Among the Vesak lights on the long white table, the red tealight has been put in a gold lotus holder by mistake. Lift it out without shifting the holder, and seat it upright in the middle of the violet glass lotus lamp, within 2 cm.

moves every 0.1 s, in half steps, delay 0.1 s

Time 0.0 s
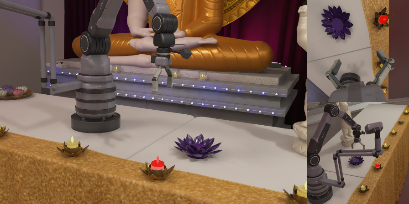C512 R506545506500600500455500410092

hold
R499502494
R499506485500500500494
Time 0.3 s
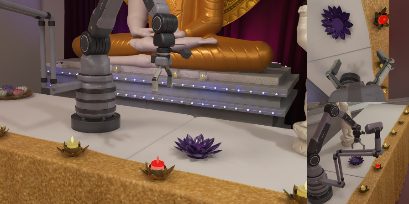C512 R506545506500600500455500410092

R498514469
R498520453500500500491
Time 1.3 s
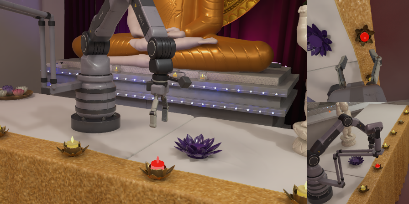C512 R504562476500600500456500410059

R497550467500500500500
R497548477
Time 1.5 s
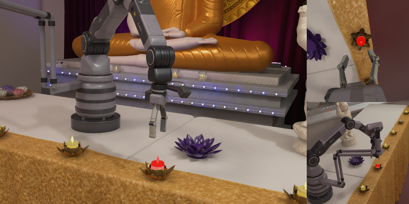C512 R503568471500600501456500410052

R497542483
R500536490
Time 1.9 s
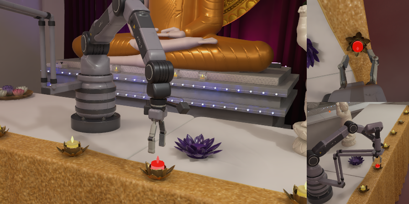C512 R503577468500600500456500410052

hold
R500504500
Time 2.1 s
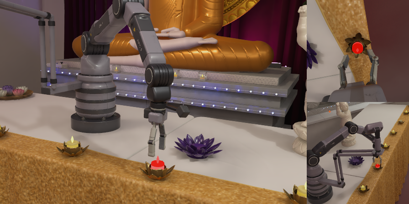C512 R503578468500600500456500410052

hold
hold
hold
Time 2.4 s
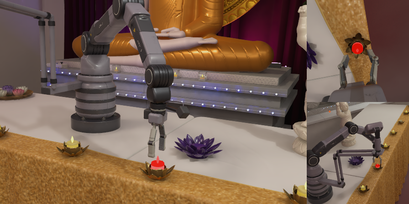C512 R503579468500600500456500410052

R502502500
R502506500
R502512498
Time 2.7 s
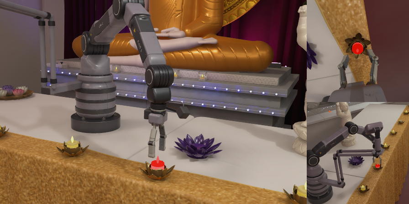C512 R503579468500600500456500410052

R500516498
R500518500
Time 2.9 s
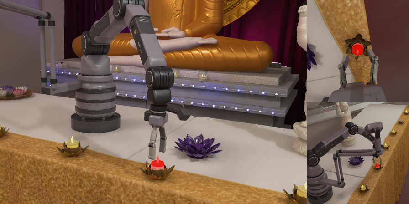C512 R503580468500600500456500410052

R502520498
R502520498
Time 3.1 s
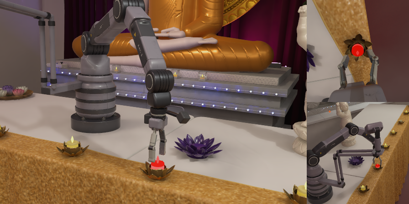C512 R503582468500600500456500410052

R502518498
R502516500
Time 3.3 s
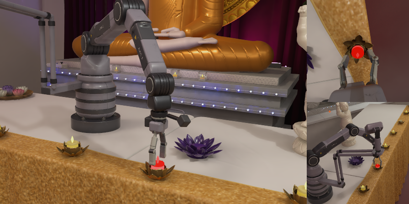C512 R504585468500600500456500410052

R502510500
R500504500
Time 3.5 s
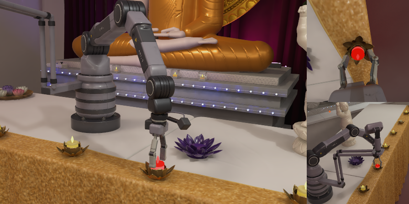C512 R504586468500600500456500410052

hold
hold
R500502500500500500494
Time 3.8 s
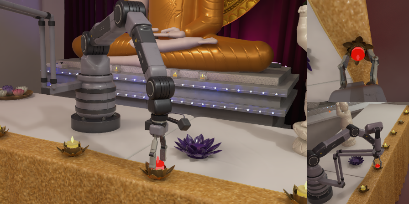C512 R504586468500600500456500410052

R500502500500500500488
R500502500
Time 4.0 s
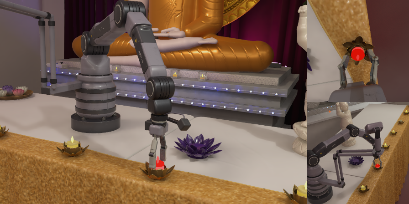C512 R504587468500600500456500410052

hold
R500502502
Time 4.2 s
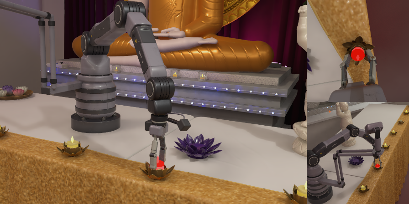C512 R504587468500600500456500410041

R500500502500500500495
R500500500
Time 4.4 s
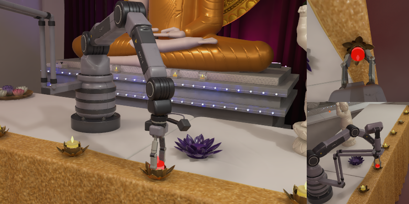C512 R504587468500600500456500410040

hold
R500500500500500500494
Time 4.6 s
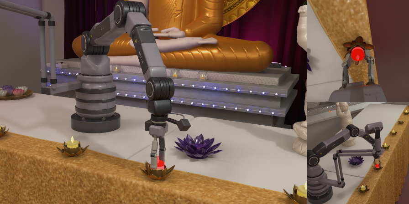C512 R504587468500600500456500410036

hold
hold
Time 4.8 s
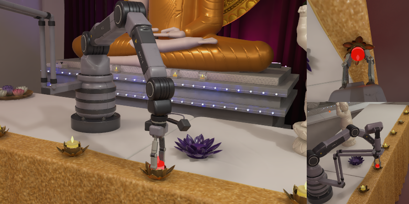C512 R504587468500600500456500410036

hold
hold
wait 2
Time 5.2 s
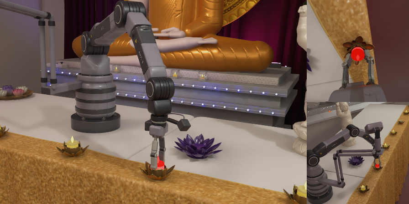C512 R504587468500600500456500410035

hold
R500498500
R500494500
R500488500
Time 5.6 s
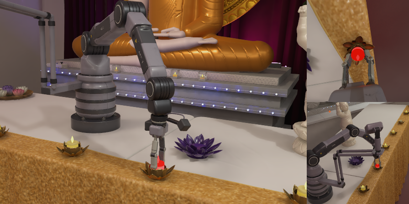C512 R504587468500600500456500410035

R500484500
R500478500
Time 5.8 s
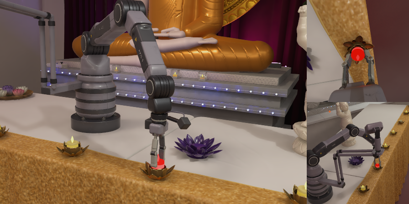C512 R504585468500600500456500410035

R500472500
R502466500
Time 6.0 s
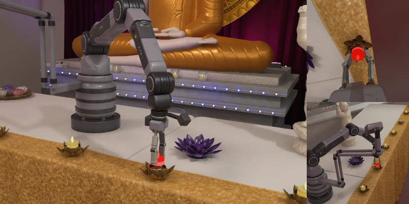C512 R504583468500600500456500410035

R504462503
R506460509
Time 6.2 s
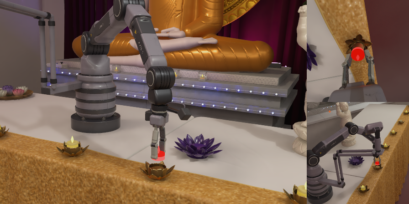C512 R504579468500600500456500410035

R509460514
R516462522
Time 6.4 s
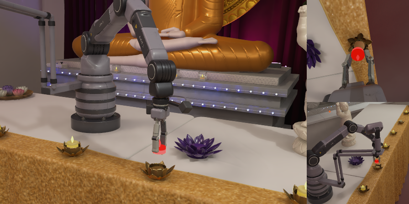C512 R505575469500600500456500410035

R520468531
R527474536
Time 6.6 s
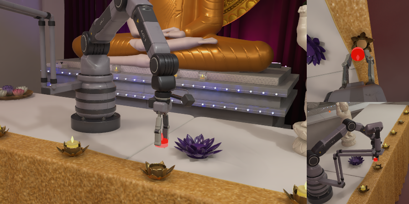C512 R507571472500600500456500410035

R530482541
R533490546
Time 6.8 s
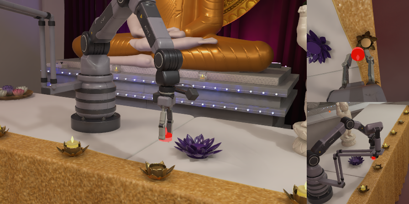C512 R510568476500600500456500410035

R535494546
R535498548
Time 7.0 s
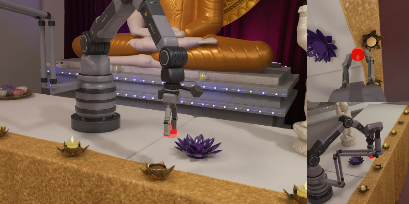C512 R513567481500600500456500410035

R535500548
R534500550
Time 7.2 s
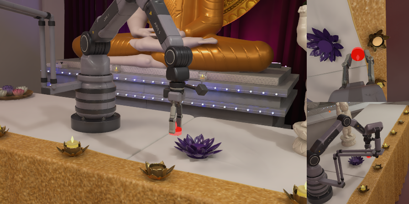C512 R517567486500600500456500410035

R536500551
R536500551
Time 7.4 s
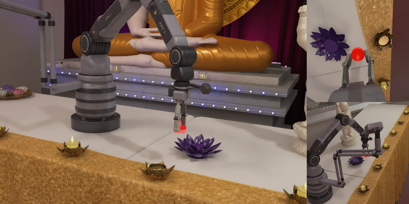C512 R521567492500600500456500410035

R536500551
R535500546
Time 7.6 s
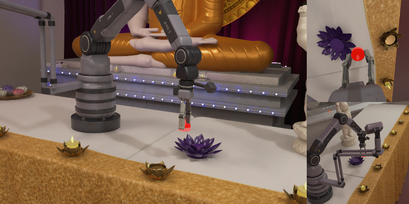C512 R525567497500600500456500410035

R532502543
R530506541
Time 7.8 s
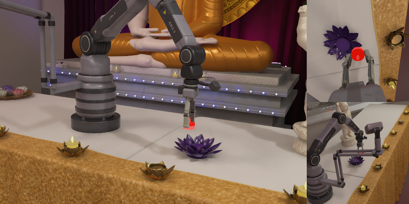C512 R528567502500600500456500410035

R530510541
R529518539
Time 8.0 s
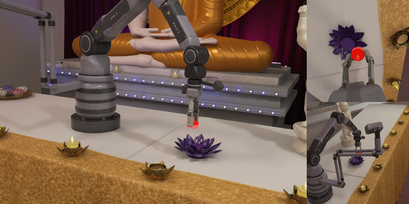C512 R531568507500600500456500410035

R526524534
R519528524
